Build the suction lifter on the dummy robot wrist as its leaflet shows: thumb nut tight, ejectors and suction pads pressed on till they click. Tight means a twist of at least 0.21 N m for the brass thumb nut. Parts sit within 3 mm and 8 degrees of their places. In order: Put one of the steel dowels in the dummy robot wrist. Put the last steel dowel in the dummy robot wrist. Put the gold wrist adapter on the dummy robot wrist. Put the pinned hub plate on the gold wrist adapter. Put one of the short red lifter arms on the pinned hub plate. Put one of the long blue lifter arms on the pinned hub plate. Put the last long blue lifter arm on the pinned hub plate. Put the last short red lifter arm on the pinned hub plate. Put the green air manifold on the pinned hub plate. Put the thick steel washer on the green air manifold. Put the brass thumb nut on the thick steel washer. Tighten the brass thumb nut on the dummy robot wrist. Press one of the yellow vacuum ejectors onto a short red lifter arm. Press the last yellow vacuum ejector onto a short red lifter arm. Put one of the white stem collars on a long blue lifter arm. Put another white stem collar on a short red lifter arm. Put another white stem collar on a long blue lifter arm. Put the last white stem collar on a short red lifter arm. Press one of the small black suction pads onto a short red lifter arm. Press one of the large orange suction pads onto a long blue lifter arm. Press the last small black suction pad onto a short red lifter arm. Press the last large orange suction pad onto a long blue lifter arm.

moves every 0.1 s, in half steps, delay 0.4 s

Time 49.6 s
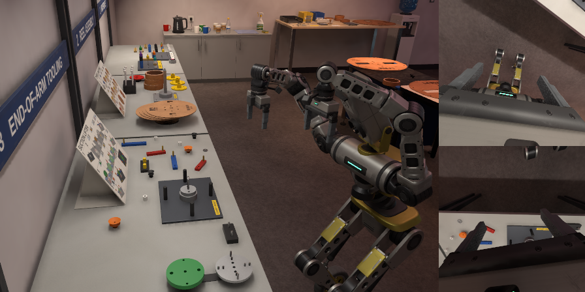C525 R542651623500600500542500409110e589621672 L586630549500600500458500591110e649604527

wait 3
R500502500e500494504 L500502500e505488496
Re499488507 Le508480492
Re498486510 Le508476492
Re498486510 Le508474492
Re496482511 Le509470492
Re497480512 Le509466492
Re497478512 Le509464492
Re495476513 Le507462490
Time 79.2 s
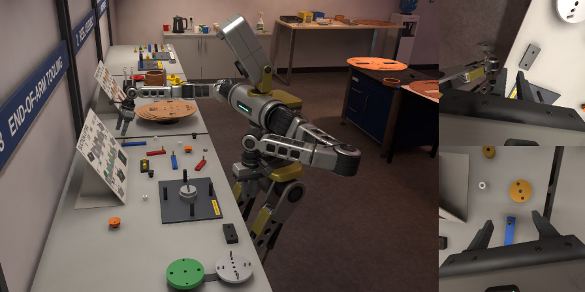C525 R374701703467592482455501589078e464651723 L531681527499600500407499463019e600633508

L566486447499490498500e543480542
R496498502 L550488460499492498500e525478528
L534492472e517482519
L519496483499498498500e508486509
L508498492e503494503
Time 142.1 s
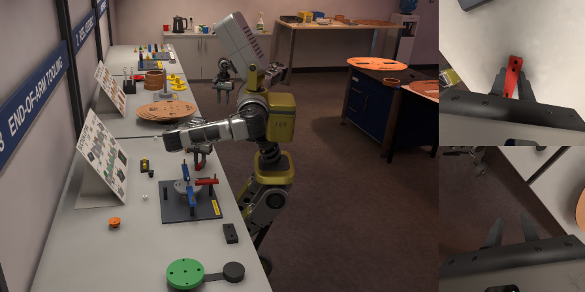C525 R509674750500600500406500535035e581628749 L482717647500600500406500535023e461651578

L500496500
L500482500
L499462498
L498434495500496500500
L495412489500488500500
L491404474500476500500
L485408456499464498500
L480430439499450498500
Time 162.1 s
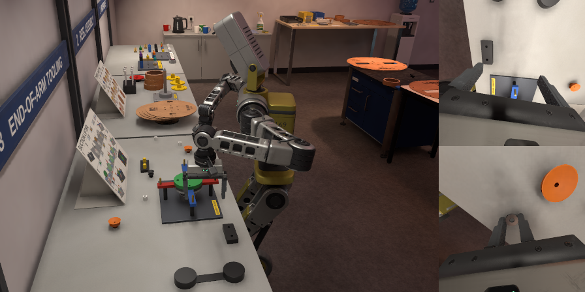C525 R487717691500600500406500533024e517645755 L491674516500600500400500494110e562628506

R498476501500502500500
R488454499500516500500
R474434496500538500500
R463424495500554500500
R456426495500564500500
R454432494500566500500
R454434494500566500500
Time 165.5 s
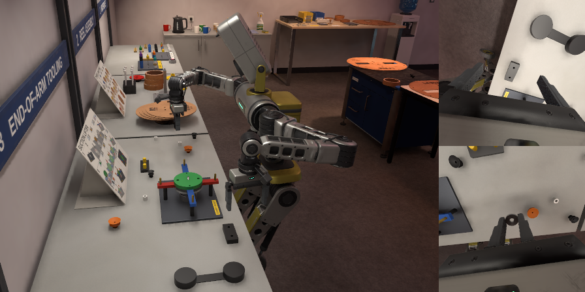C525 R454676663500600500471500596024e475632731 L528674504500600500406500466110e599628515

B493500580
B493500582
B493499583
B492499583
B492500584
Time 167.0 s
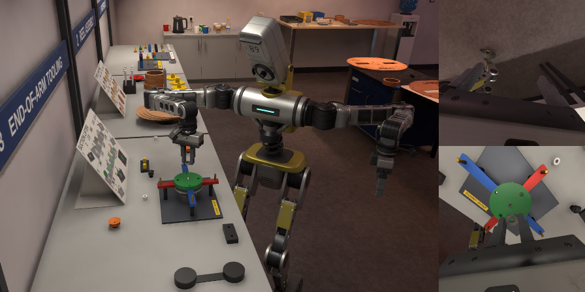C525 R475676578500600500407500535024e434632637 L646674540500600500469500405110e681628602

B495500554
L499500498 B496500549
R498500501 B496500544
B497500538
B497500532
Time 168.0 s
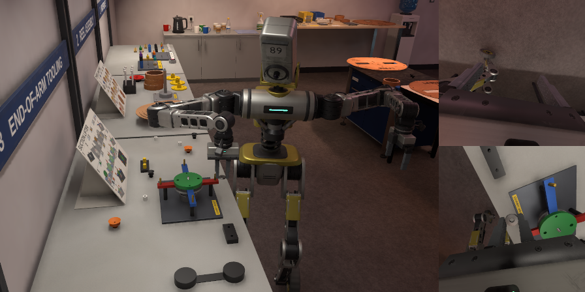C525 R507676553500600500400500495024e446632590 L679674586500600500510500400110e686628658

B487500498
B475500497
R500498504500500500500 B463500495
B453500493
B445500492
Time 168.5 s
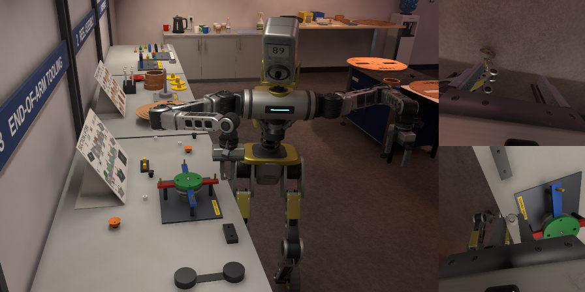C525 R510677552500600500400500491024e448632587 L681674592500600500514500401110e686628663

B440500492
B437501491
B436501491
B437501491
B441500492
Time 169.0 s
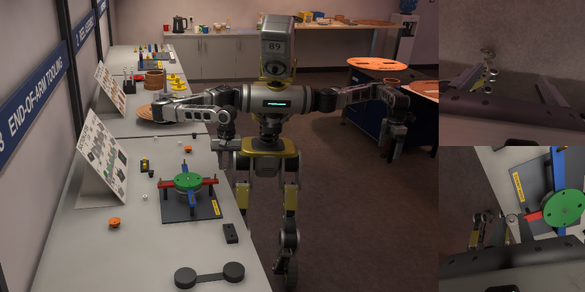C525 R509676574500600500400500493024e447632610 L680674610500600500512500401110e686628682

B447500492
R501500497 B454500493
B464500495
B475500497
B487500498
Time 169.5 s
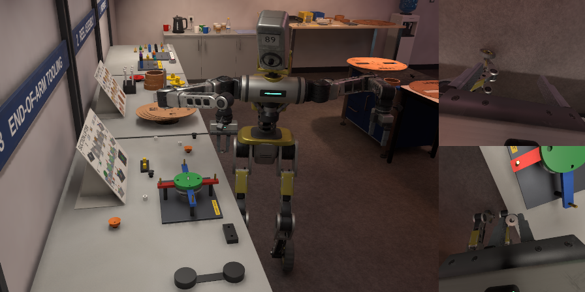C525 R507676611500600500400500496024e447632649 L680674641500600500508500400110e688628712

B500500496
B515500488
B530500475
R498502496 L498502495 B542499464
B551498455
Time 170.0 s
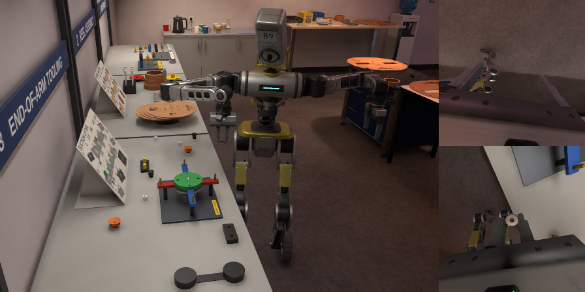C525 R507676630500600500400500498024e447632668 L680674657500600499507499400110e690628728

R497502499 B557497451
L499500498 B558497450
B554497453
B546498459
B535499469
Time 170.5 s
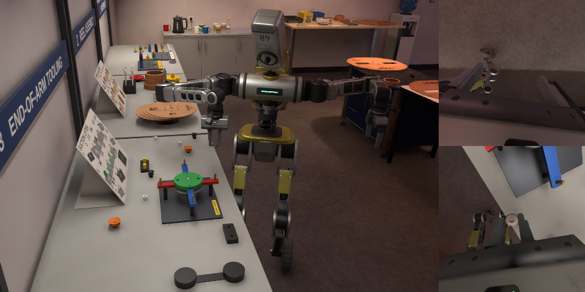C525 R496676619500600500400500508024e441632664 L671674628500600500496500400110e688628697

B521500481
hold
R503498503 L502498505
hold
L500500500
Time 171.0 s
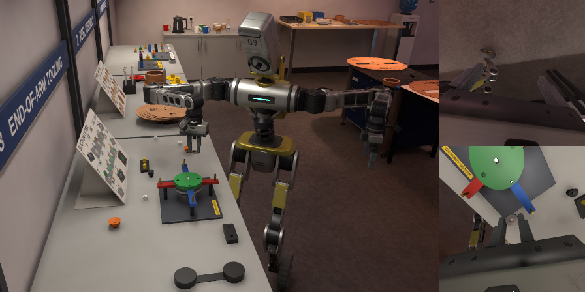C525 R477677604500600500403500525024e429632658 L650674584500600500480500402110e679628650

R499500498
hold
hold
hold
R499504487
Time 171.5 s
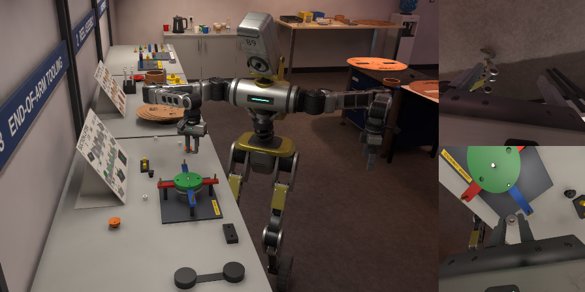C525 R476676604500600500403500526024e429632658 L649674583500600500479500402110e679628648

R497510473
R494518452
R493522435500498500500
R494524426
R495526428
R493526440
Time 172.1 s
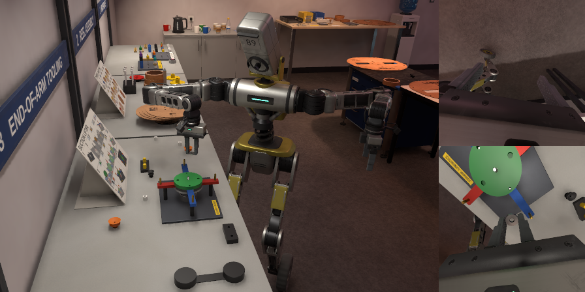C525 R475677601500600500403500526024e429632656 L649674582500600500479500402110e678628648

R494522452
R497518469497498499500
R497514484
R499510494
R501508497
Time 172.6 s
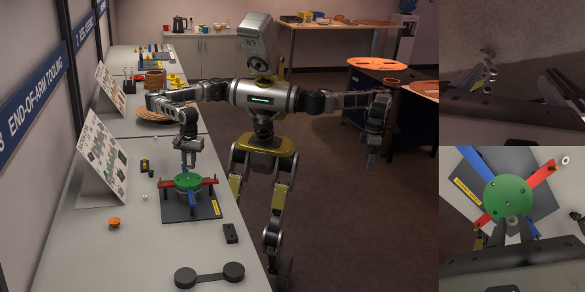C525 R473685582500600501403500525024e435636642 L649674582500600500479500402110e678628648

hold
hold
hold
hold
R500504500
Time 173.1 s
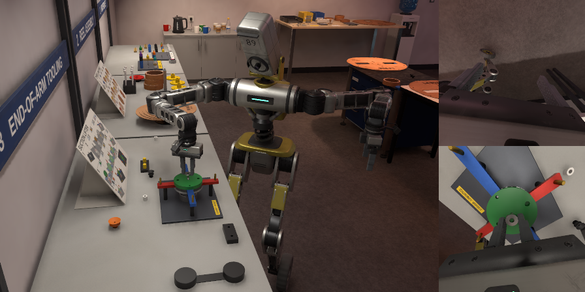C525 R473688579500600500403500524024e436637641 L649674582500600500479500402110e678628648

R500506500
R498508501
R500508500
R500510500
R500510500
R500510500
R500510500
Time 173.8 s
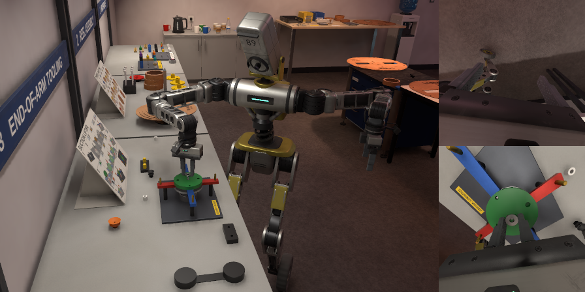C525 R473689579500600500403500524024e436638641 L649674582500600500479500402110e678628648

R500508500
R500508500
R500510500
R500508500
hold
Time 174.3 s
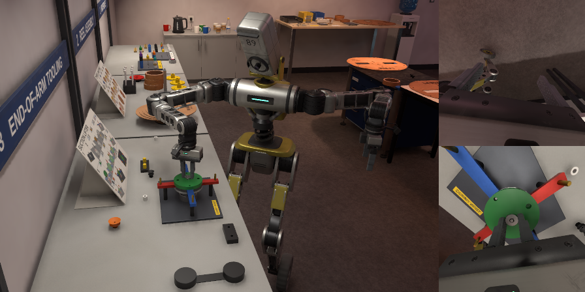C525 R473692579500600500403500524024e436639641 L649674582500600500479500402110e678628648

hold
hold
R501502502
hold
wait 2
R500502500500500500526
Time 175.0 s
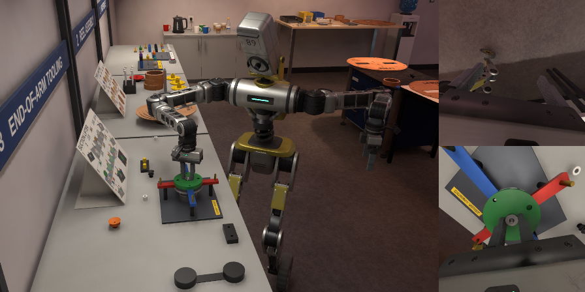C525 R473693579500600500403500524024e436639641 L649674582500600500479500402110e678628648

hold
hold
hold
R501490502
R497474503500502500500
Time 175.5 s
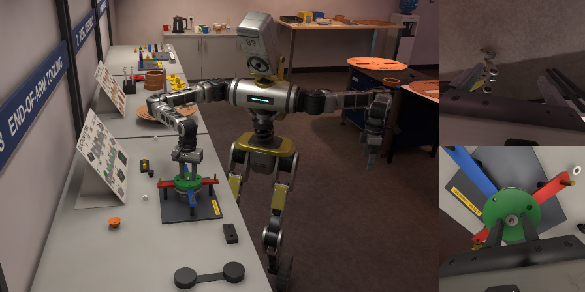C525 R473693579500600500403500524049e436639641 L649674582500600500479500402110e678628648

R481460517498506501500
R459454540495510502500
R438458558493516503500
R427468567490518502500
R424476570490518502500
R423480573491520504500
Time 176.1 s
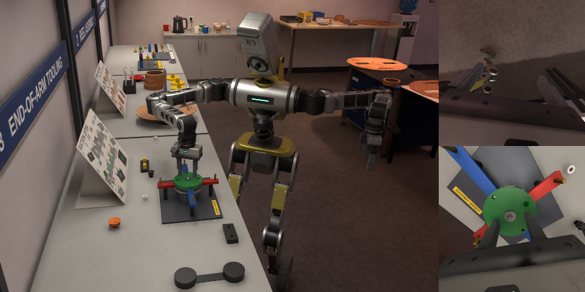C525 R471689580500600499403500526050e435638643 L649674582500600500479500402110e678628648

R423482573492520506500
R422482571493520505500
R422480571493520503500
R422480571492520506500
R423482573492518506500
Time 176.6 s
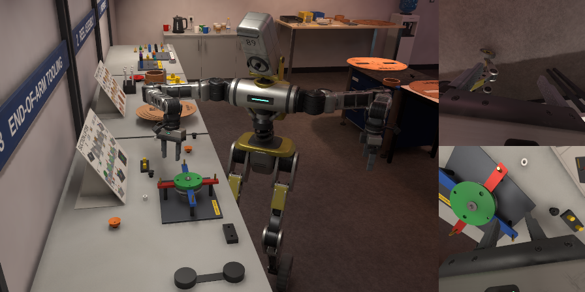C525 R450679601495599489410500543050e426633676 L649674582500600500479500402110e678628648

R423482573492520506500
R423482573492520508500
R423480573492520508500e533498575
R421480574494520507500e532506569
R421482574494520507500
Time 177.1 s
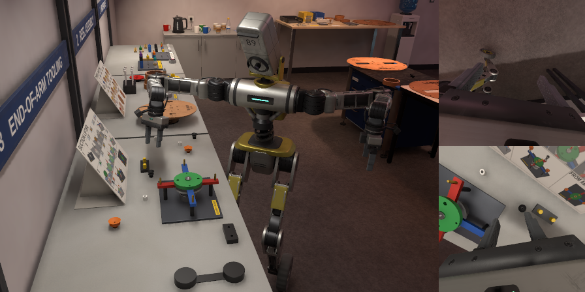C525 R431675619489598483418500558050e429631699 L649674582500600500479500402110e678628648

R420482572492520508500
R420480572492520508500
R418480573495518509500
R418480571495518509500e524502529
R417480569495518509500e514506518
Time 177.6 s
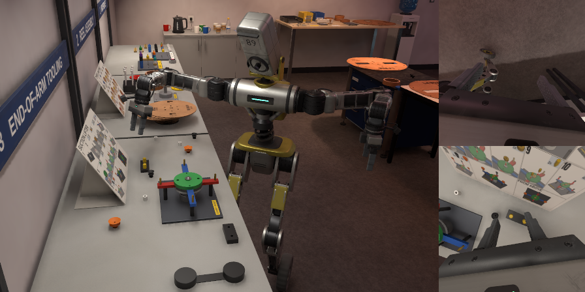C525 R410669639479596480431500572050e438630720 L649674582500600500479500402110e678628648

R415480566495518509500e508506509
R411480561495518509500e500502500
R407478558497516508500e491500489
R405478546496512506500e477500473
R399480533498510505500
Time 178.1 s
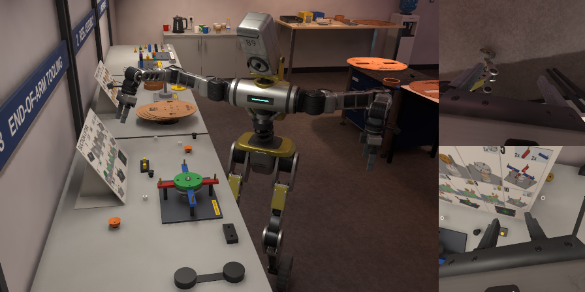C525 R388664659468592479444500583050e445630729 L649674582500600500479500402110e678628648

R400494520500506504500
R404518505
R420548498
R441580495
R462598497
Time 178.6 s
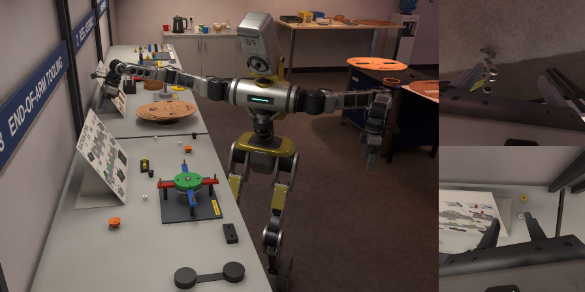C525 R362658674460590480456501590050e441630723 L649674582500600500479500402110e678628648

R475604498
R485606496
R491608495
R495600498
R497584499
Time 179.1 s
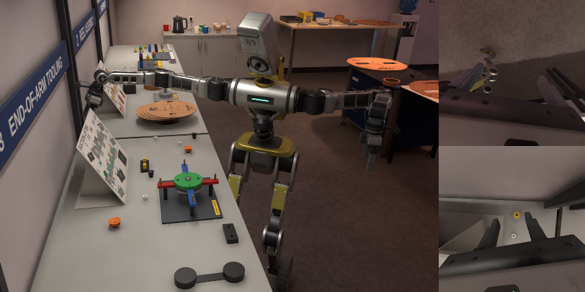C525 R343674675460589481457500590050e433630710 L649674582500600500479500402110e678628648

R500562500
R500540500
R500522500
hold
hold
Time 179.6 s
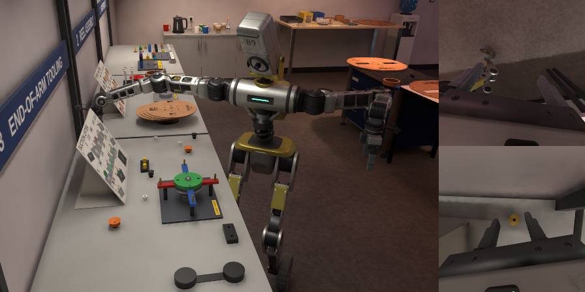C525 R340701675459589481457500590050e430633703 L649674582500600500479500402110e678628648

hold
R501514497500502500500
R501530497
R500536500
R499534503
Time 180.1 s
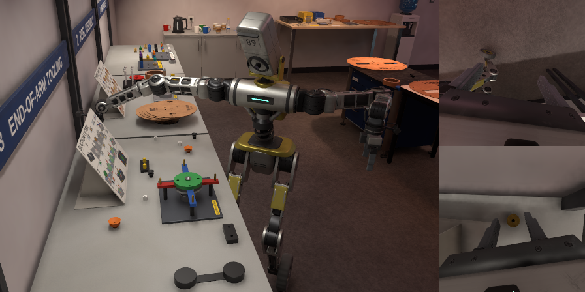C525 R340707675459589481457500590050e429634701 L649674582500600500479500402110e678628648

R500526500
R500518500
hold
hold
R500500500
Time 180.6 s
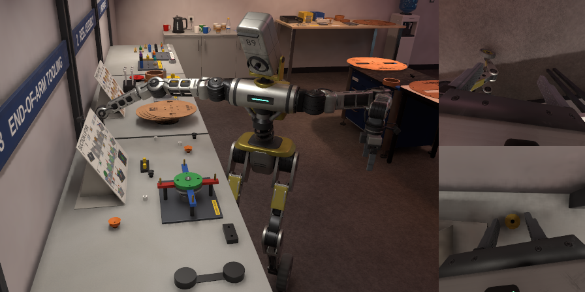C525 R341714675459589481457500590050e428636697 L649674582500600500479500402110e678628648

hold
R500500500500500500460
R500500500500500500460
R500500500500500500460
R500500500500500500490
R500500500500500500490
R500500500500500500490
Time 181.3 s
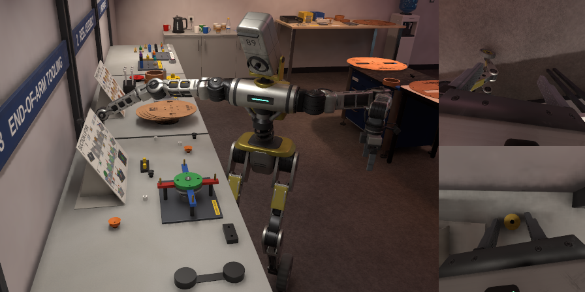C525 R341716675459589481457500590050e428637695 L649674582500600500479500402110e678628648

R500496500
R500482500
R500460500
R500432500
R501408497
R500394500
R500392500
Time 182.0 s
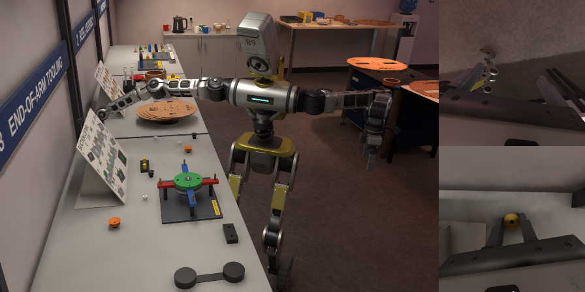C525 R341714675459589481457500590031e428637696 L649674582500600500479500402110e678628648

R500392500e506496519
R498392501e501498506
R498392501e497496493
R506398499e494494492
R537426499e510500528
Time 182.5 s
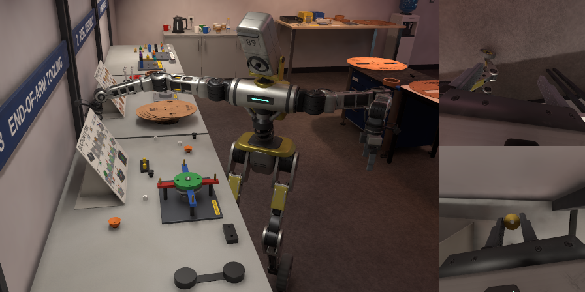C525 R341690674459589481458500591031e431631706 L649674582500600500479500402110e678628648

R567456499e530508568
R590484500500496500500e545510583
R604506494499492498500e552512580
R609518479499480498500e550510570
R608520462498464496500e542512551
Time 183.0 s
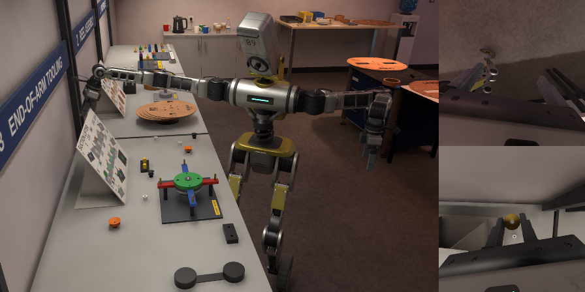C525 R344663675459589481458500591031e433630709 L649674582500600500479500402110e678628648

R604520448500448496500e530514533
R601520436499436498500
R595520428499430498500
R590520426501428497500
R585518426499426498500e487506486
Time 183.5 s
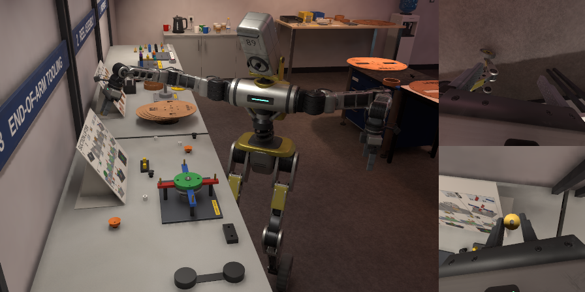C525 R373663669462589474441499581031e447634730 L649674582500600500479500402110e678628648

R582516427499426498500e483508481
R578514429499426498500e475504472
R576514430499426498500e468498462
R575516432499428498500
R574512435499428498500
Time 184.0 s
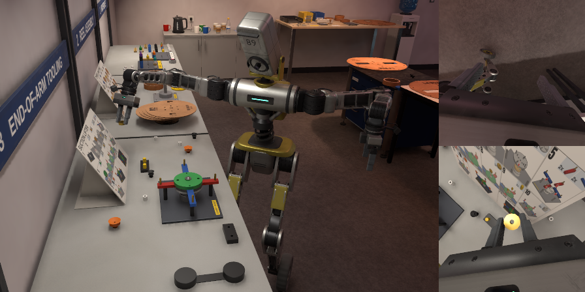C525 R395667652483589458406499535031e447636730 L649674582500600500479500402110e678628648

R575514437500428500500
R573512437500428500500
R571512438500428500500
R569512439500428500500
R570514441500430500500
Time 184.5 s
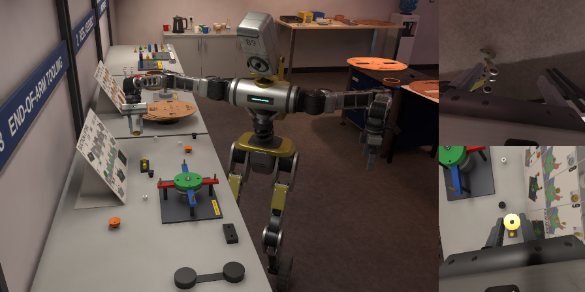C525 R415671633515589457406500467031e439635720 L649674582500600500479500402110e678628648

R570512441500430500500
R568512442499428498500
R568512440499428498500e490486388
R566514441500430500500
R564510441498430501500
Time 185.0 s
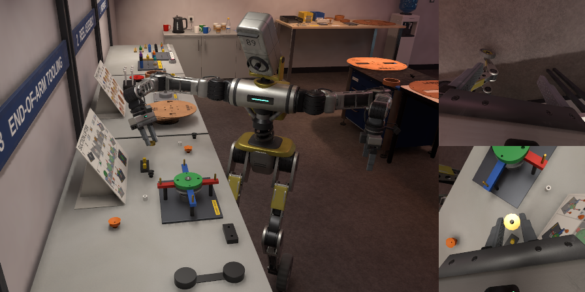C525 R435674616538589477448500415031e429631699 L649674582500600500479500402110e678628648

R564512441498428501500
R564512441498428501500
R562514442500430500500
R559514441500432500500e553498387
R551516447500438500500
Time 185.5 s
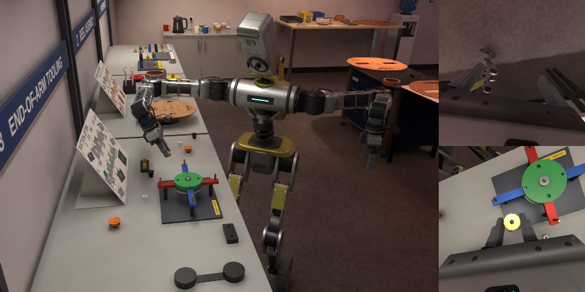C525 R453678600545589506513500401031e427628669 L649674582500600500479500402110e678628648

R542516456498448501500
R528520470498466501500
R517520484498480501500
R506516493
R501510497500498500500
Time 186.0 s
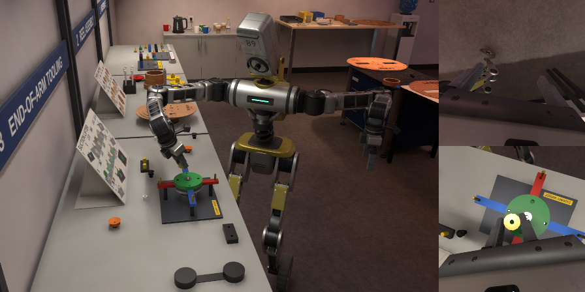C525 R469682584532589533571500430031e438629637 L649674582500600500479500402110e678629648

R500506500
hold
hold
hold
hold
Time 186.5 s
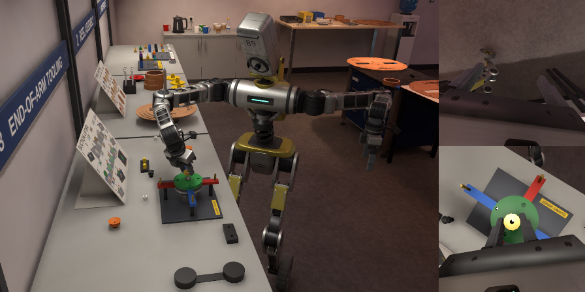C525 R473686579525589537583500444031e444631629 L649674582500600500479500402110e678629648

R503500501
R503504501
R501508502
R500510500
R500510500
R500510500
